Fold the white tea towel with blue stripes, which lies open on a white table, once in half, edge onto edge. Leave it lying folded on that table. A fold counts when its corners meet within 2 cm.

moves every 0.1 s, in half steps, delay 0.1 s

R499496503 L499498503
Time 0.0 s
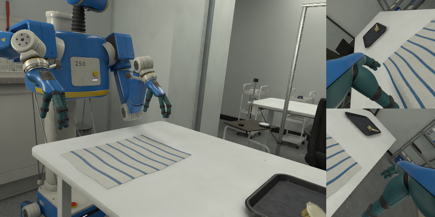C512 R428551420499600500578501437096t515488623i521606624m504606625e326505443 L496560510499600500424499565096t515512623i521394624m504394625e465576575

Lm500502500
Li498500500m500519499
Li496500500m500544485
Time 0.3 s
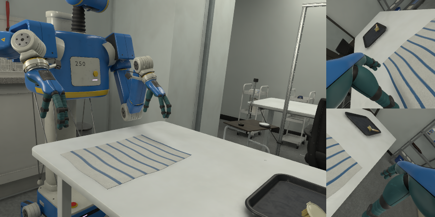C512 R428551420499600500578501437096t515488623i521606624m504606625e326504443 L496560510499600500424499565096t515512623i521394624m504399625e465576575

Li495500500m501555462
Lm502541456
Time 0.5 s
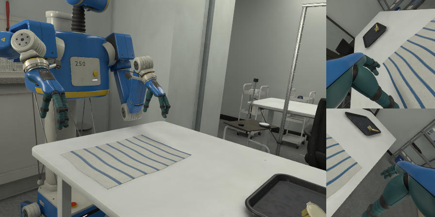C512 R428551420499600500578501437096t515488623i521606624m504606625e326504443 L496560510499600500424499565081t515512623i518394624m504439609e465576575

Li498500500m502518469
Lm501504487
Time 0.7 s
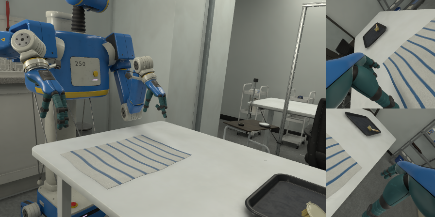C512 R428551420499600500578501437096t515488623i521606624m504606625e326504443 L496560510499600500424499565071t515512623i516396624m506456582e465576575

Lm500501494
Lm500500495
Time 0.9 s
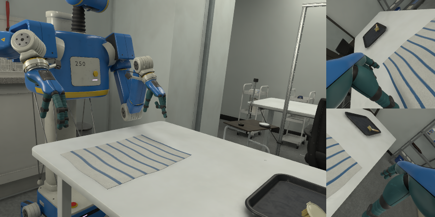C512 R428551420499600500578501437096t515488623i521606624m504606625e326504443 L496560510499600500424499565072t515512623i516395624m506456578e465576575

Rm500498500
Ri498500500m500481499
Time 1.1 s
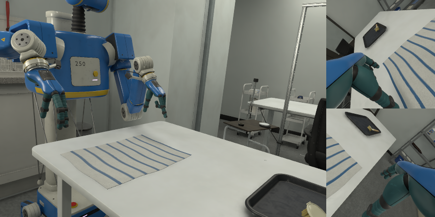C512 R428551420499600500578501437096t515488623i521606624m504606625e326504443 L496560510499600500424499565072t515512623i516394624m506456575e465576575

Ri496500500m500456485
Ri495500500m501445462
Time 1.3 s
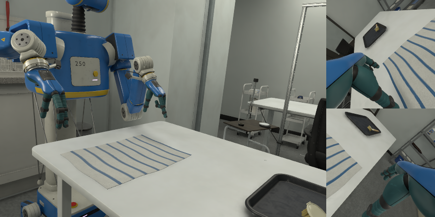C512 R428551420499600500578501437092t515488623i519605624m504584623e326504443 L496560510499600500424499565072t515512623i516394624m506456574e465576575

Rm502459456
Ri498500500m502482469
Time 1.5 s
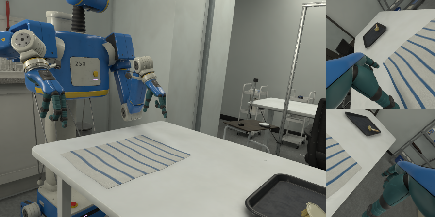C512 R428551420499600500578501437074t515488623i516605624m505548591e326504443 L496560510499600500424499565072t515512623i516394624m506456574e465576575

Rm501496487
Rm500499494
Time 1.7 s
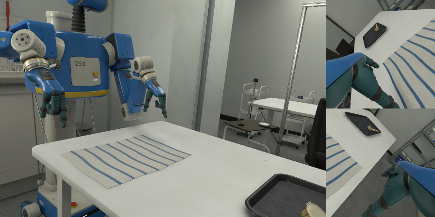C512 R428551420499600500578501437072t515488623i516605624m506544579e326504443 L496560510499600500424499565072t515512623i516394624m506456574e465576575

Rt500501500i499499500m500500495 Lt500499500i500501500
R508500509t500503501i500496501 L504498500t500496501i500503501
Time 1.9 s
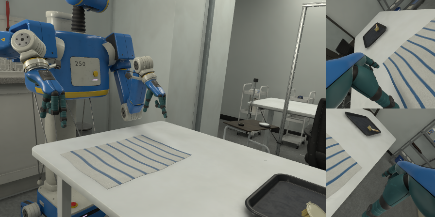C512 R428551420499600500578501437071t515488623i515605624m506544576e326504443 L496560510499600500424499565071t515512623i516395624m506456574e465576575

R520504521t500513503i500487503m500499497 L509502495t500484504i500515504m500500498e515496505
R537512534500502500500t500507502i500494502m500500499 L516510488500502500500t500494502i500507502m500501500e526494512
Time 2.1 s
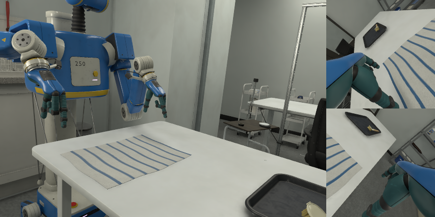C512 R429552421499600500578501437065t515492624i515600625m506544574e327506442 L497560509499600500424499565064t515507624i516399625m506456574e466576575

R550522544500504500500t500515503i500486503m500500498 L520518483500504500500t500486502i500515502m500500498e534492521
R558534553t500502499i500497499m500500501 L524526481t500500499i500499499m500500501e534492526
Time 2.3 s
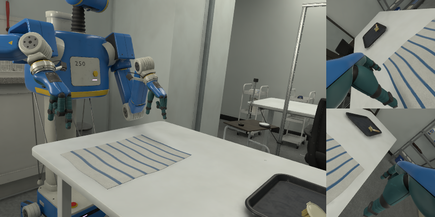C512 R434554425499600500577501436056t515498626i515595627m506544573e332511440 L499562508500600501425499566053t515501626i516409628m506457573e469575577

R556546557498504501500t500506499i500495499m500500501 L524532481498504501500t500495499i500501498e535492530
R551558553497504499500t500503498i500498498 L522538482498504501500t499497498i499497497e532494534
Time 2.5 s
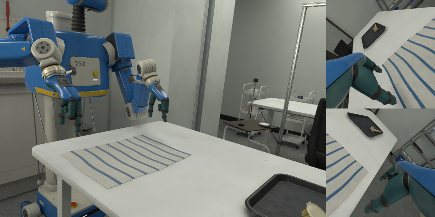C512 R439558430499600500576501435050t515502625i515590626m506543574e338518438 L501565505499600501425499566051t515499626i516410628m506456574e472574580

R546568545499504498500t500507499i500493499 L518542484497506499500t500494499e531494535
R537568534500504500500i500497500 L513540487t500492499i500506499e520496530
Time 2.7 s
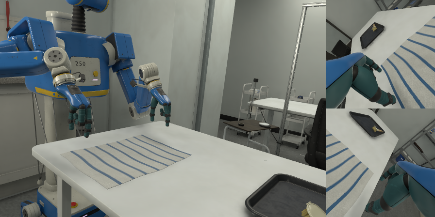C512 R444565434499600499575500434045t515506625i515587626m506543574e344525438 L503569504499600500426499568046t515494625i515411626m506456574e475573583

R524564528500504500500t500508500i500492500m500500499 L509536492t500496500i500504500
R514546519t500504500i500497500m501500500 L504526495500502500500t501485499i501516499m500500497
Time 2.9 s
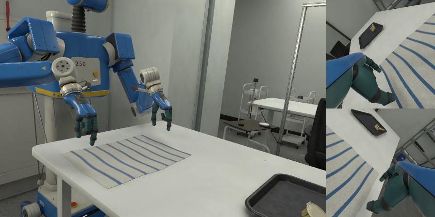C512 R447571437499600500574501433040t515509625i515584626m506543574e347530439 L504573502500600500427500568040t515490624i515415626m506456574e476573586

R507536515t500506500i500494500m500500499 L500518500t500497500i500503500m500501500
R502518508t501518498i501483498m500500497 L498508501t501486499i501514499m500500498
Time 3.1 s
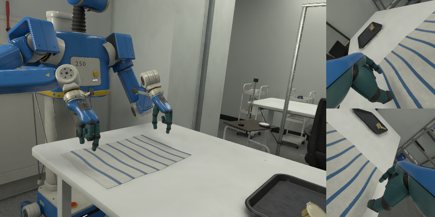C512 R448576438499600500574501433035t515512625i515581626m507543574e348533440 L504575502500600500427499569029t516483624i516422625m506457573e476574587

Rt500499500i500501500m500500501 Lt499505500i499496500m500500502
hold
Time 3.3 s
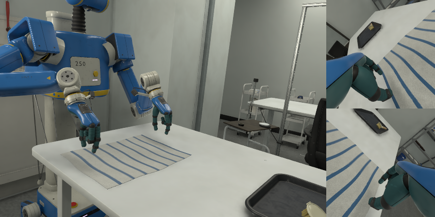C512 R448577438499600499574500433022t516521624i516572625m506543572e348534440 L504576502500600500427499569024t516480624i516426625m506457573e476574587

Rm500500502
Li500497500
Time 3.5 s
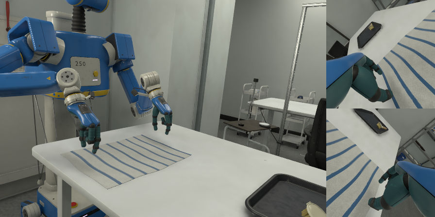C512 R448577438499600499574500433035t515513625i515581626m506543574e348534440 L504576502500600500427499569034t515487624i515419625m506457574e476574587

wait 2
R500496504 L500496504
R500494504 L500494504
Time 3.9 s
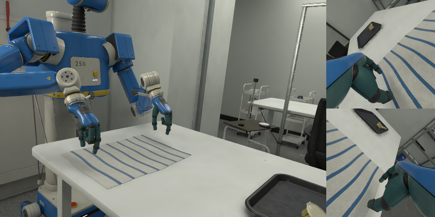C512 R448577438499600499574500433036t515511625i515582626m506543574e348534440 L504576502500600500428500569036t515488624i515418625m506457574e476574587

hold
L499496503
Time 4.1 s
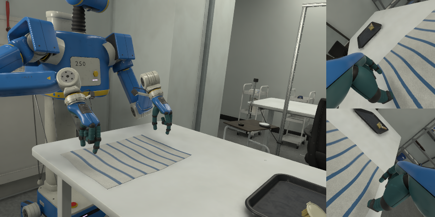C512 R448576439499600499574500433036t515511625i515582626m506543574e348534440 L504575502500600500428500569036t515488624i515418625m506457574e476574587

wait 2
R497518499 L498518501
R498540497 L497536502498500501500
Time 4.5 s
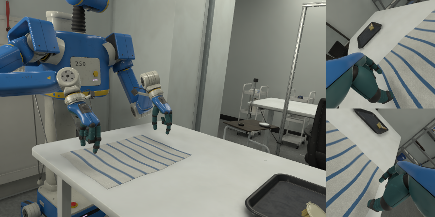C512 R448576439499600499574500433036t515511625i515582626m506543574e348534440 L504575502500600500428500569036t515488624i515418625m506457574e475574587

R496558498 L498554504
R497554499 L499556503
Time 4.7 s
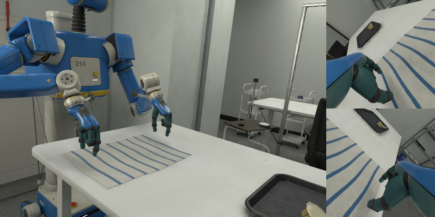C512 R448582438499600500574501433036t515511625i515582626m506543574e347537441 L504580502499600500428500569036t515488624i515418625m506457574e473576590

R497546502 L499550503
R501530502 L499536503
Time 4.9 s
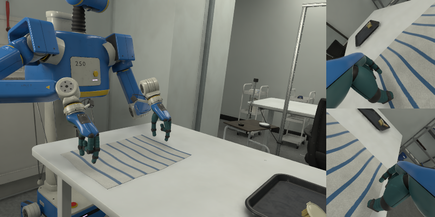C512 R447587438499600500574501433036t515511625i515582626m506543574e347539443 L504586502499600500427499569036t515488624i515418625m506457574e471577592

R501516502 L499518503
R501504502
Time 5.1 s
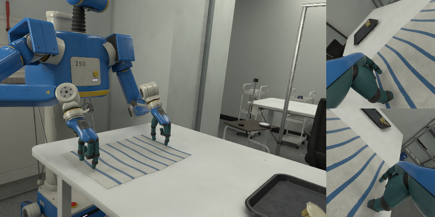C512 R448590438499600500574501433036t515511625i515582626m506543574e347540443 L504589502499600500427499569036t515488624i515418625m506457574e470577593

hold
hold
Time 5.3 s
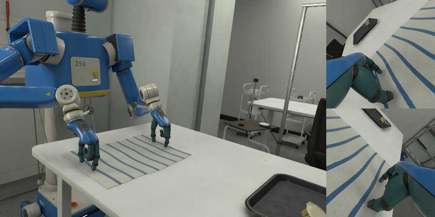C512 R448591438499600499574500433036t515511625i515582626m506543574e347540443 L504589502499600500427500569036t515488624i515418625m506457574e470577593

hold
R501498502 L499500503
R501500502 L499502503
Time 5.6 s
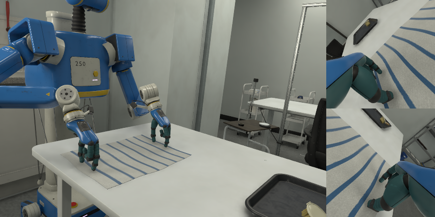C512 R448591438499600499574500433036t515511625i515582626m506543574e347540443 L504589502499600500428500569036t515488624i515418625m506457574e470577593

R499504503 L499506503
R499504503 L500506500
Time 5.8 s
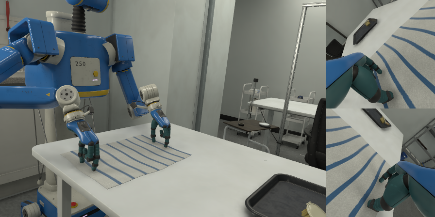C512 R448591438499600499574500433036t515511625i515582626m506543574e347540443 L504590502499600500428500569036t515488624i515418625m506457574e470577593

R498506501 L499506503
R498506501 L499506503
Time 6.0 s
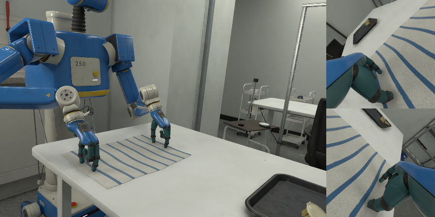C512 R448591438499600499574500433036t515511625i515582626m506543574e347541444 L504590502499600499428500569036t514488624i515418625m506457574e470577593

Rt500506500i500496500 Lt501494500i500505500
hold
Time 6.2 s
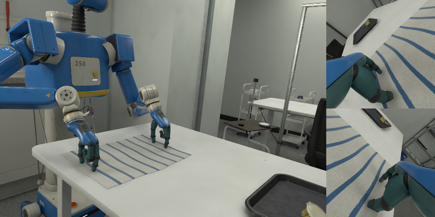C512 R448591438499600499574500433036t515512625i515582626m506543574e347541444 L504590502499600499428500569035t515488624i515418625m506457574e470577593

Ri500495500
Rt500505500i500495500 Lt500495500i500505500
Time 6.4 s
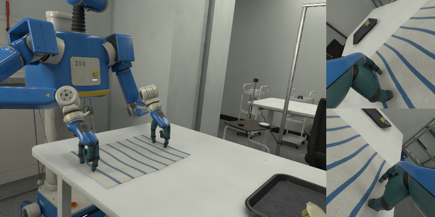C512 R448591438499600499574500433032t515515625i515579626m506543574e347541444 L504590502499600499428500569031t515485624i515422625m506457574e470577593

Ri500495500 Li500505500
R500504500t500504500i500494500 Lt500501500i500505500
Rt500504500i500494500 Li500505500
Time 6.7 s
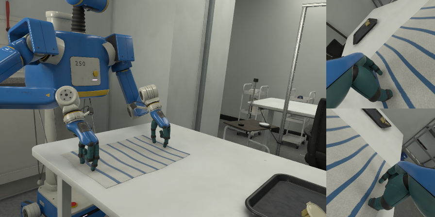C512 R448591438499600499574500433030t515516625i515577626m506543574e347541444 L504590502499600499428500569028t515484624i515424625m506457574e470577593

Rt500505500i500494500 Li500505500
Ri500493500 Li500505500
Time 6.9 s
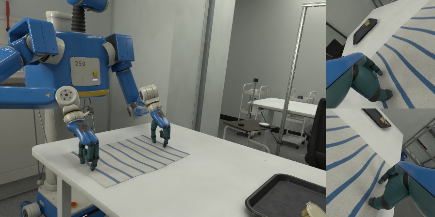C512 R448591438499600499574500433027t515517625i515574626m506543574e347541444 L504590502500600499428500569029t515485624i515425625m506457574e470577593

R498506501t500505500i500493500 L499506503i500506500
Rt500505500i500493500
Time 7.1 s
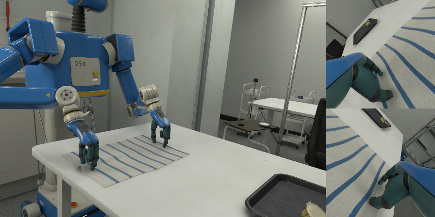C512 R448591438499600499574500433024t515519625i515571626m506543574e347541444 L504590502500600499428500569028t515485624i515427626m506457574e470577593

Rt499506499i500492499 Li500506500
R498504501t500506499i501491499 Li500506500
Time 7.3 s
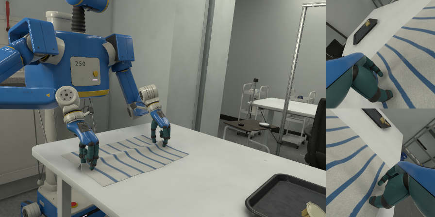C512 R448591438500600499574500433021t516520625i515569626m506543574e347541444 L504590502500600499428501569027t515485624i515429626m506457574e470577593

Rt500506500i501492500 Li500506500
R498504501t500504500 Li501507499
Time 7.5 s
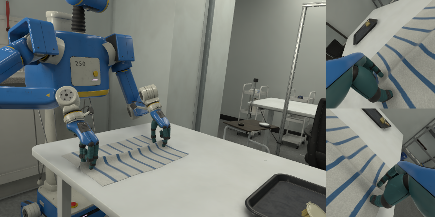C512 R448591438499600499574500433014t515524624i515563625m506543574e347541444 L504590502500600499428501569026t515485624i515432626m506457574e470577593

Rt500504500i501494500 Li501507499
Rt500505500i501493500 Li501506500
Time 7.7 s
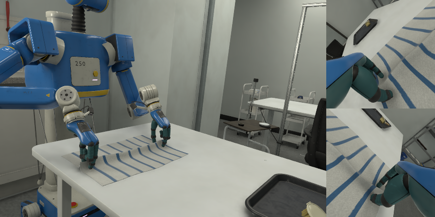C512 R448591438500600499574500433011t516526624i516561626m506543574e347541444 L504590502500600499428501569025t515485624i515435625m506457574e470577593

Ri501493499 Li500504500
Rt499505500i500493499 Li500504500
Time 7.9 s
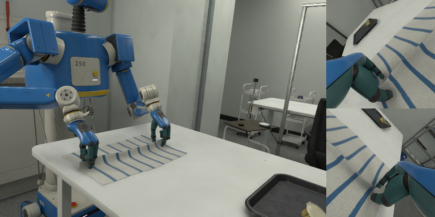C512 R448591438500600499574500433006t516529624i516557626m506543574e347541444 L504590502500600499428500569023t515485624i516438626m506457574e470577593

R499506503t499505500i500493499 Li500505500
Rt500505500 Li500505500
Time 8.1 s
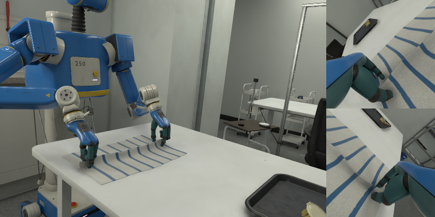C512 R448591438499600499574500433002t515531625i516553626m506543574e347541444 L504590502500600499428501569022t515485624i516440625m506457574e470577593

Rt500506500i501495499 Li500505500
Rt500506500 Li501506500
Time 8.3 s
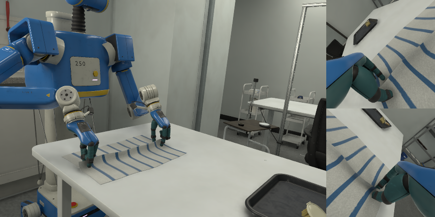C512 R448591438499600499574500433000t515533625i517549625m506543574e347541444 L504590502500600499428501569021t515485624i516443626m506457574e470577593

Rt501505498i501495498 Li501506499
Rt501509497i502490496m500500497 Li501507498
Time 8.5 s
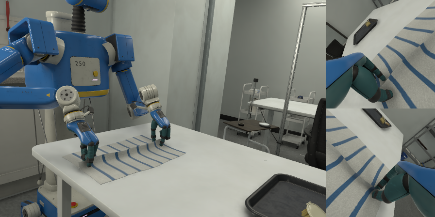C512 R448591438499600500574500433000t515534625i517550625m506543574e347541444 L504590502500600499428501569020t515485624i516445626m506457574e470577593

R499504498t502514495i503485494 Li501506498
Rm500500497
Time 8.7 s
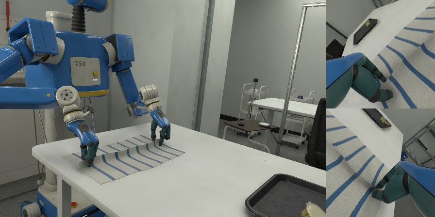C512 R448591438499600500574500433000t515534625i517549625m506543573e347541444 L504590502500600499428500569017t515485624i517450625m506457574e470577593

R498504501m500500497 Li500501500
Rt502515495i503486494m500500497
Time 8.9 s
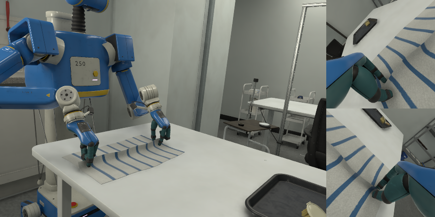C512 R448591438499600500574500433000t515533625i517548625m506543571e347541444 L504590502499600499428500569016t515485624i517452624m506457574e470577593

Rm500500497 Li500501500
Rm500500497 Lt500496500i500499500
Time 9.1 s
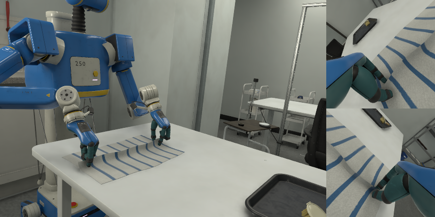C512 R448591438499600499574500433000t515533625i517548625m506544569e347541444 L504591502499600500428500569016t515485624i517452624m506457574e470577593

Rm500500497 Lt500490499i500502499m500500499
Rm500500497 Lt501483498i502509496m500500497
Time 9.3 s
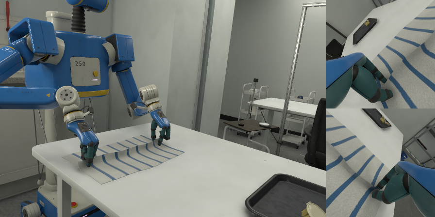C512 R448591438499600499574500433000t515533625i517548625m506544567e347541444 L504591502499600500428500569014t515484624i517453624m506457574e470577593

Rm500500497 Lt502481498i502510496
R498502501m500501498 L501500502t501485498m500500497
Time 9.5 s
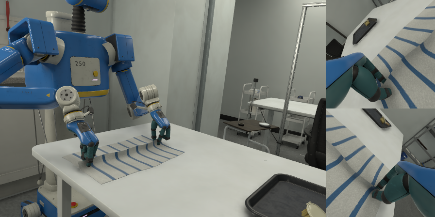C512 R448591438499600499574500433000t515533625i517548625m506544565e347541444 L504591502499600500428500569002t515476623i519460622m506456573e470577593

R498492501m500501498 L501490502i501506497m500500497
R496480500 L502476503t501488498m500500497
